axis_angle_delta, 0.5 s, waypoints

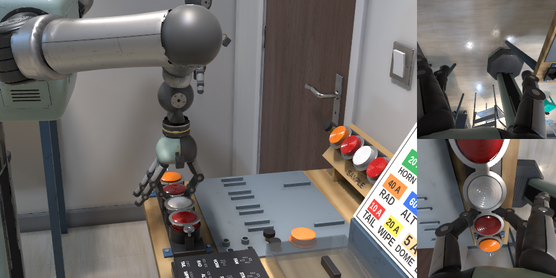R 358 -145 62, 0 0 -100, -99 -11 0, 27, tips 0 -24 145, 23 89 140, 0 21 146, -23 89 140. L 447 318 194, 0 0 -100, 0 -100 0, 126, tips 0 76 145, 23 -100 131, 0 -74 147, -23 -100 131. Base. Camera 305 -1280 646, 10 92 -37, 99 -11 1

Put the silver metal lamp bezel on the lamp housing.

right position: 0.0 0.0 -1.0; gripper: 1.3; thumb: 0.0 0.4 -0.1; index: 0.0 0.5 -0.4; middle: 0.0 -0.7 -0.1; ring: 0.0 0.5 -0.5
left position: 0.0 0.0 0.0; thumb: 0.0 0.0 0.0; index: 0.0 -0.3 -0.3; ring: 0.0 -0.3 -0.3
base: 0.0 0.0 0.0
